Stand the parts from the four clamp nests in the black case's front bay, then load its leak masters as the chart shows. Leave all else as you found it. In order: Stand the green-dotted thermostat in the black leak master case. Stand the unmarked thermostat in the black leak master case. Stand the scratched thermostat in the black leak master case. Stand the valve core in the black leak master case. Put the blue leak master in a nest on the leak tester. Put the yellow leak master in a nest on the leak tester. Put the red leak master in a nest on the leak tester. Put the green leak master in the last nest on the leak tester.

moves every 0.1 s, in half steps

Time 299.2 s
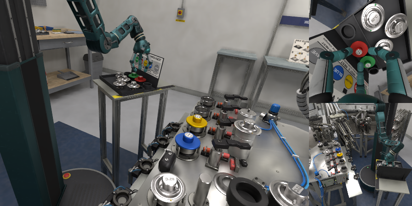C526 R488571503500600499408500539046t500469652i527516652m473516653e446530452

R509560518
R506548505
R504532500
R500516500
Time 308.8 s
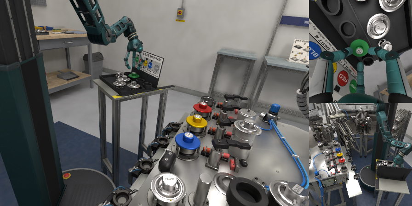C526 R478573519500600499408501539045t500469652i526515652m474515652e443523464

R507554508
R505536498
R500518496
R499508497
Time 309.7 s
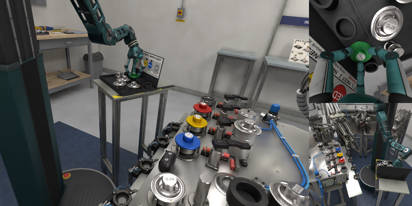C526 R478582520500600500408500539043t500470652i526515652m474515652e443523464

Rt500511500i490494500m510494500
Rt500502499i497498499m503498499
Rt500508497i489494495m511494495
Rt500515492i480489488m518489489
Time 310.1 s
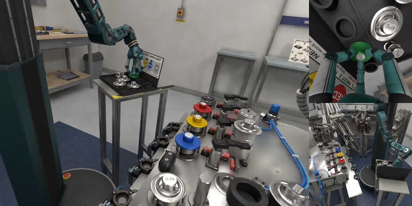C526 R478582520500600500408500539026t500478652i518511652m482510651e443523464

Rt500514494i482489490m517490491
hold
R498496499
R498494499
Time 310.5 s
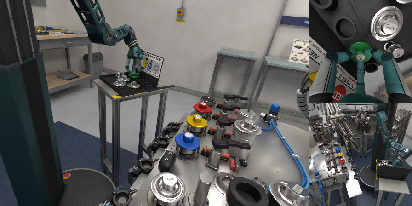C526 R478582520500600500408500539023t500480651i517510651m483510651e443523464

R498482499
R498466499
R502450496
R509434491t500514494i482490490m517490491
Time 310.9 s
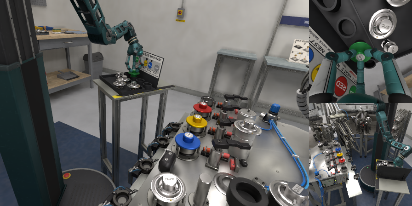C526 R478576520500600500408500539023t500480651i517510651m483510651e443524464

R521438470t500516493i479488488m519489489
R538456441500498500500t500518492i477487486m522487487
R550474416t500519491i476486485m523487486
R556480405500496500500
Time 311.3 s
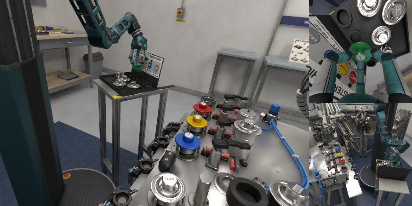C526 R486565509500600500407500538022t500480651i517510651m484510651e445528457

R557482403
R558484404
R561484407498498499500
R559486411498500499500
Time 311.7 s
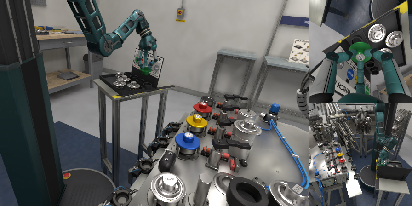C526 R498562488500600500407500536022t500480651i517510651m484510651e449533445

R562488415498504499500
R567490419500508500500
R572490422500512500500
R575492421498514499500
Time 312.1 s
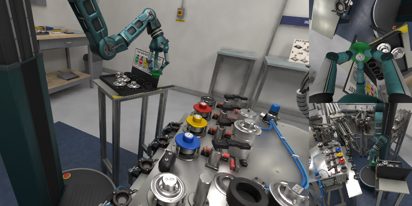C526 R513560471500600501409499541022t500480651i517510651m484509651e454533438

R576492422498514499500
R579490425498512499500
R580490428499514497500
R582492429500520496500
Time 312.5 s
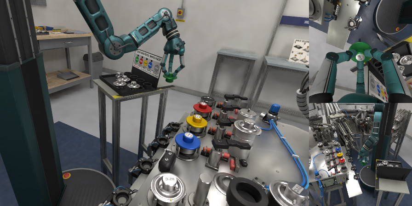C526 R530558454500600500413500550022t500480651i517510651m484509651e463531434

R584494430502524492500
R586494429503526490500
R588494430503528490500
R588496434503528490500
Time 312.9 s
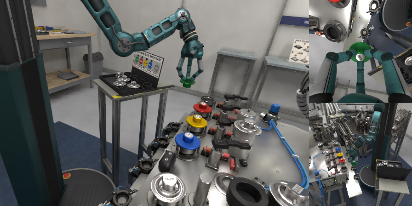C526 R546557441504600501423503563022t500480651i517510651m484509651e474526430

R584498439501530489500
R576500446501530489500
R560510460502522492500
R538526476500510496500
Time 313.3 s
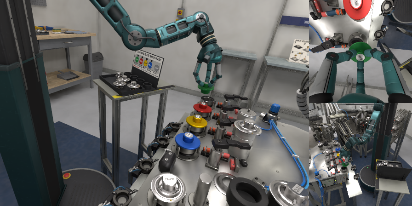C526 R565558427511599501439506579022t500480651i517510651m484509651e485518427

R519530489
R506520496
R500508500
hold
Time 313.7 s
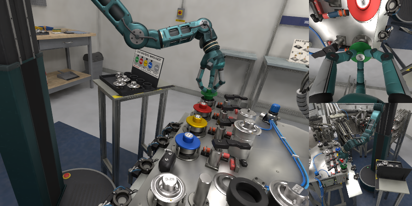C526 R567563426512599501440506580022t500480651i517510651m484509651e486517426

hold
hold
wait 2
R499502502
R501506503t500519490i477487486
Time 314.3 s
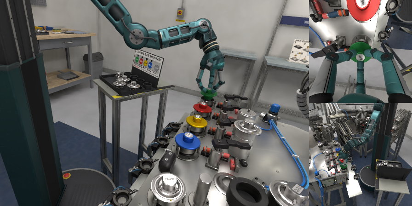C526 R567563426512599501440507580022t500480651i517510651m484509651e486518426

R501508503
R500506500
R500508500
R501510498500500504500
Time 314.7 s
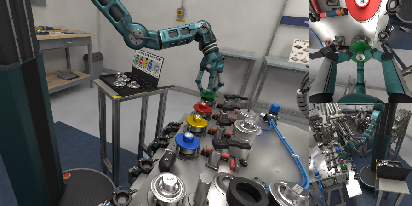C526 R567565426512599501440507580022t500480651i517510651m484509651e486518426

R503510499500500509500
R507508499499500511500
R506508501499500511500
R504510502499500511500
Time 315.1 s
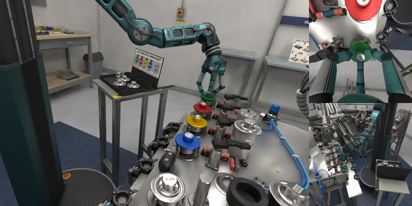C526 R568567426504600500440503580022t500480651i517510651m484509651e490513427

R502510501500500509500
R503508499
hold
R500502500
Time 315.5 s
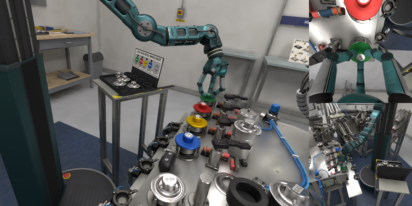C526 R568569426501600500440500580022t500480651i517510651m484510651e493510427

hold
hold
R500502500499500502500t500512494i485492492m514492492
Rt500502499i497498499m503498499
R500500500t500499500i501500500m499500500
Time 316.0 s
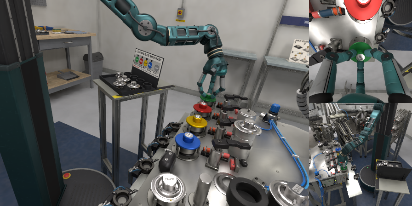C526 R568569426500600500440500580023t500480651i517510651m483510651e493510427

R500496500t500499500i501501500m499501500
R500480500t500499500i501501500m499501500
R500460500t500498500i502501500m498501500
R493442505t500492500i507504500m493504500
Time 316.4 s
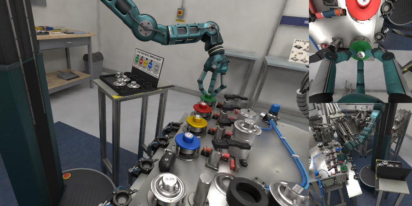C526 R568565426500600500440500580028t500477652i519511652m481511651e493510427

R483436512t500486501i512507501m488507501
R467434517t500487501i512507501m488507501
R453436524t500491500i509505500
R446444525t500496500m495503500
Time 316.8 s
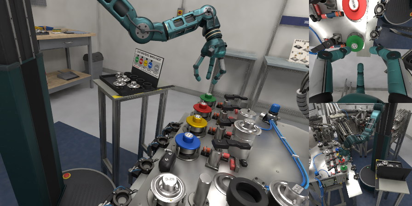C526 R562551430501600500440500580056t500463652i531518653m469518652e490513429

R446452523
R458464517
R471474513
R488486507
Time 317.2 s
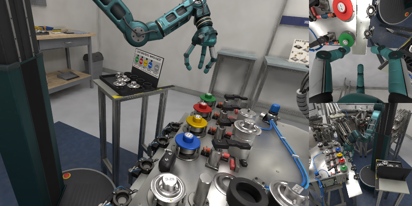C526 R553543434501600500440500580060t500462652i533519652m467519652e486516431

hold
R500500500
hold
hold
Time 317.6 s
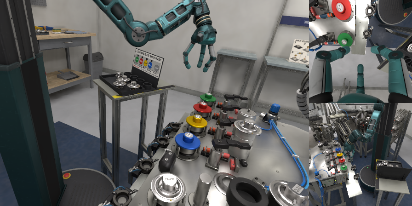C526 R552542434500600500440500580060t500462652i533519652m467519652e486516431

hold
hold
hold
hold
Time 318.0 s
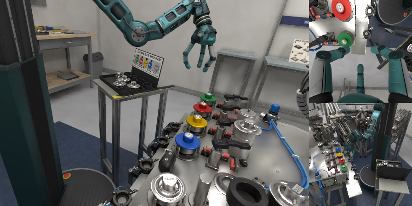C526 R552542434500600500440500580060t500462652i533519652m467519652e486516431

hold
hold
hold
hold
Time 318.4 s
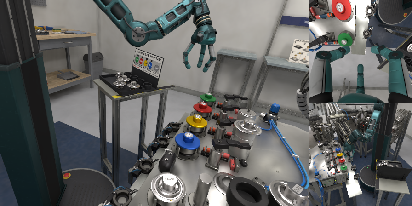C526 R552542434500600500440500580060t500462652i533519652m467519652e486516431

done
